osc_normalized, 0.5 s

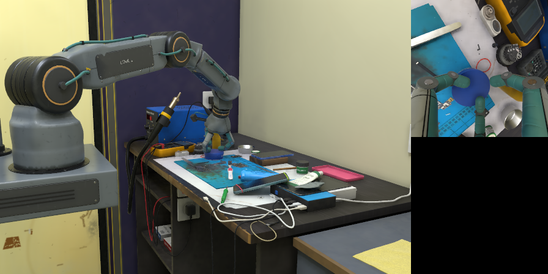R 652 415 36, -1 39 -92, 85 49 19, 39, tips 0 -27 131, 24 14 133, -23 15 131. Camera 5 -913 360, 41 89 -19, 91 -42 0

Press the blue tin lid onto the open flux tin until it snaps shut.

[-0.010, 0.001, 0.068, -0.013, -0.009, 0.015, 0.28, 0.000, -0.050, 0.024, 0.022, 0.009, 0.003, -0.045, 0.006, 0.019]
